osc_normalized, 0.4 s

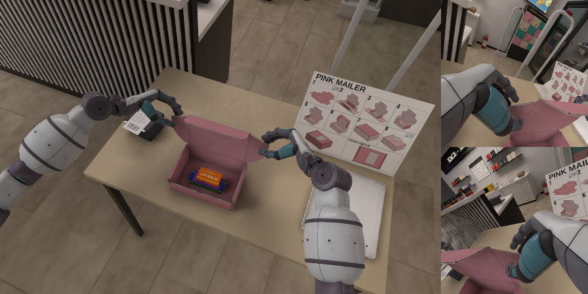R 861 -161 198, -5 85 -53, 100 6 0, 32, tips 21 32 153, 30 84 155, 6 84 154. L 839 171 200, 5 -85 -53, -100 -6 0, 32, tips 21 -32 153, 30 -84 155, 6 -85 154. Base. Camera 290 -219 993, 52 20 -83, 40 -92 3

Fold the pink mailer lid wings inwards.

[-0.001, -0.001, 0.006, 0.000, 0.000, 0.000, 0.69, 0.001, 0.033, 0.000, 0.000, -0.047, 0.000, 0.000, -0.048, -0.002, 0.000, 0.000, 0.000, 0.000, 0.000, 0.000, 0.68, 0.000, -0.038, -0.001, 0.000, 0.044, 0.000, 0.000, 0.046, 0.000, 0.000, 0.000, 0.000]
